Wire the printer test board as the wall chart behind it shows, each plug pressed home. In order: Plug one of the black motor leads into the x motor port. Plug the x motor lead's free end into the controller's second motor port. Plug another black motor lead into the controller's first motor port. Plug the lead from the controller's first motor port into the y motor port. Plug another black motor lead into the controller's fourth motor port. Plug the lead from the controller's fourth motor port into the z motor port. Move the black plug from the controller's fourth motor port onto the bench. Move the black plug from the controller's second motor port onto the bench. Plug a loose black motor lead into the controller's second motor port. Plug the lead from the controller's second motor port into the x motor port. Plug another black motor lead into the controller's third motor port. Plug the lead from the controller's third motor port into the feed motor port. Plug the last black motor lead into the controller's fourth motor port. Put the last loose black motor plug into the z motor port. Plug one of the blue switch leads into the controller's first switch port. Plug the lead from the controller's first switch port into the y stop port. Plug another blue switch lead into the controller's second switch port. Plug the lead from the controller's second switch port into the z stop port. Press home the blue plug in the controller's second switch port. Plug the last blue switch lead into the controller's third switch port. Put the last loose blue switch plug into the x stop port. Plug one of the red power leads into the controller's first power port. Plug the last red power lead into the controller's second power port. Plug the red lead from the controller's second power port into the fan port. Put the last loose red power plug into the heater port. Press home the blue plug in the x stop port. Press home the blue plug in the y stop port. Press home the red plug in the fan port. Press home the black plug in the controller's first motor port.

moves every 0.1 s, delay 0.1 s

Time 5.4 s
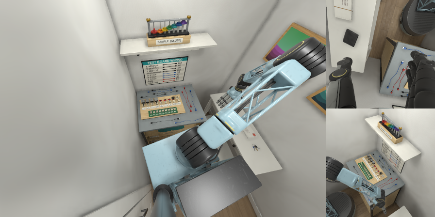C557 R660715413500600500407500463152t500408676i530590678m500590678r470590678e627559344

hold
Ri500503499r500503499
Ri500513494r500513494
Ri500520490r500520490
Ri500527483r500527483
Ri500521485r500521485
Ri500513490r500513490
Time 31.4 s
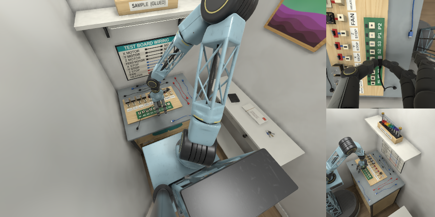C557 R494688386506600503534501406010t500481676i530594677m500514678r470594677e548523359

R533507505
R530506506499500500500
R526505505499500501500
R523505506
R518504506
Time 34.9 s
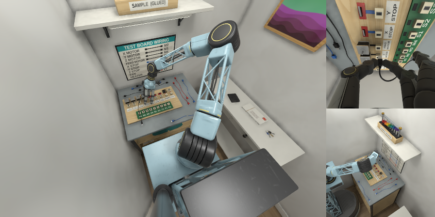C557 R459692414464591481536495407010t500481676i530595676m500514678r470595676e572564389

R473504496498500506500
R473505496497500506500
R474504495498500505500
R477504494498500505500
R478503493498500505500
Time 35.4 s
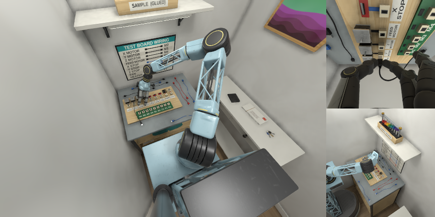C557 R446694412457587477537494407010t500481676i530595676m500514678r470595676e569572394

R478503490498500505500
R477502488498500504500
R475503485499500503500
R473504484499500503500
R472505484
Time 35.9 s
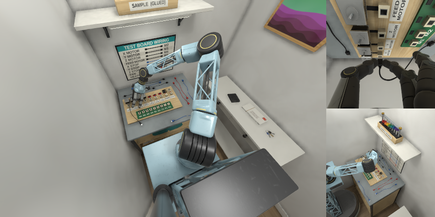C557 R432696405450583474537494407010t500481676i530595676m500514678r470595676e562578398

R475506485499500502500
R479507488499500502500
R484509491499500503500t500509497m500486494
R490509495t500508498m500487495
R495509497
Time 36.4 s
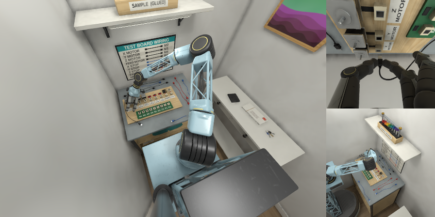C557 R422700399448581473538493408010t500481676i530595676m500514678r470595676e555582401

R497509500500500501500t500508497
R498509501
hold
hold
hold
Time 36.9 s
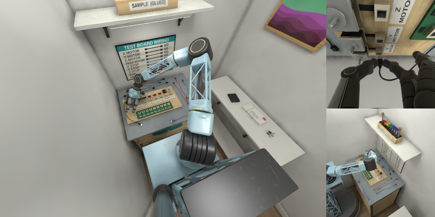C557 R422703400447580473538494408010t500481676i530595676m500514678r470595676e554585402

hold
R501501501
R501502501500501501500
R500503502499502501500
R499503501499502501500
R499503501500502501500
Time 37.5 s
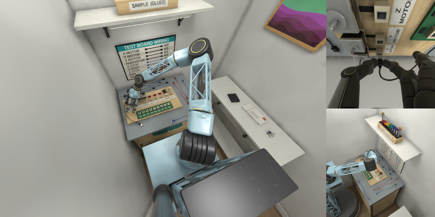C557 R422704400446580473536494407010t500481676i530595676m500514678r470595676e555586402

R500503500501501502500
hold
R500501500
hold
hold
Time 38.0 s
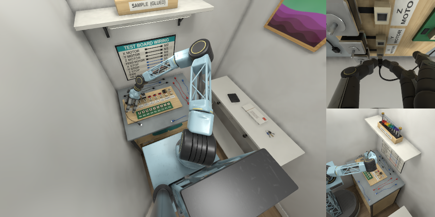C557 R421705400444579474535495407010t500481676i530595676m500514678r470595676e556587402

hold
R500501499
R499502499
R500503499
R500503500
R500503500
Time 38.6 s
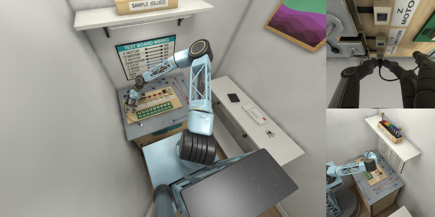C557 R421706400444579474535495407010t500481676i530595676m500514678r470595676e556588403

R500503500
R500504499t500509497m500484493
Rt500511496m500482492
Rt500513495m500479490
R500501500t500514494m500477489
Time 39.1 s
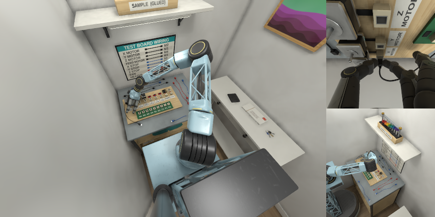C557 R421707400444579474535495407009t500481676i530595676m500514677r470595676e555589403

Rt500516494m500475488
Rt500517493m500474487
hold
Rt500519492m500469484
R499502500t500524489m500463478
R499503499t500525488m500462477
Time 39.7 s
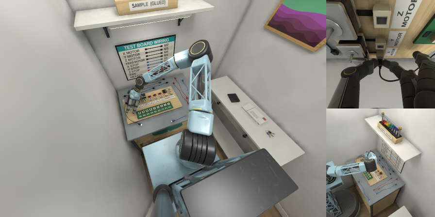C557 R421708400444579474535495407008t500482676i530595676m500513677r470595676e555589403

R500504499
R500505499
R499505499
R499505499
R499506499
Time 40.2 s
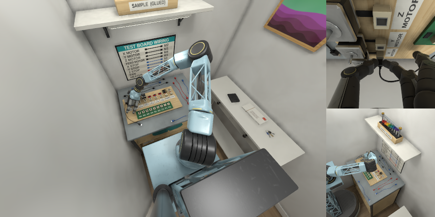C557 R421708400444579475535495407008t500482675i530595676m500513677r470595676e555589403

hold
hold
R499503499
hold
hold
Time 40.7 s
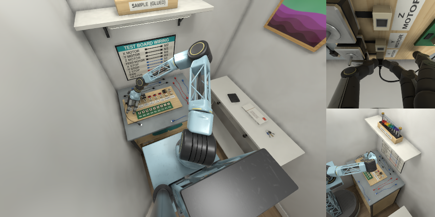C557 R421709400444579475535495406008t500482675i530595676m500513677r470595676e555590403

R499504499
hold
R499505499
R499506500499500499500
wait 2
R499506500499500500500
hold
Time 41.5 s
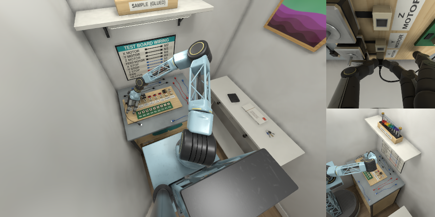C557 R421709400444579475535495406008t500483675i530595676m500514677r470595676e554590404

hold
R499504500
R499502499
R499500499
hold
R499500499
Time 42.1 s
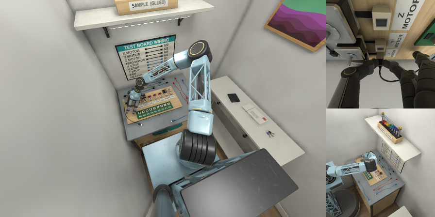C557 R421709400444579475535495406008t500482675i530595676m500514677r470595676e555589403

hold
hold
R499499500
R499498500
hold
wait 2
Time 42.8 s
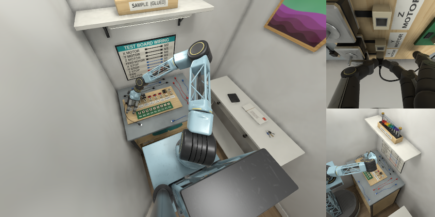C557 R421709400444579474535494406008t500482675i530595676m500513677r470595676e555590403

R499499500t500513495m500479490
R500500500t500501500m500499500
Rt500499500m500501500
R500500500
R501496501t500499499
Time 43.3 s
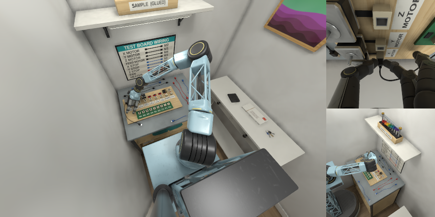C557 R421709400444579474535494406012t500481676i530595676m500516678r470595676e555590403

R504490502m500500499
R507483503t500496499m500502499
R510479504t500498500m500501499
R511475505t500495500i500511494m500505500r500511494
R511472505t500494501i500517491m500507501r500520489
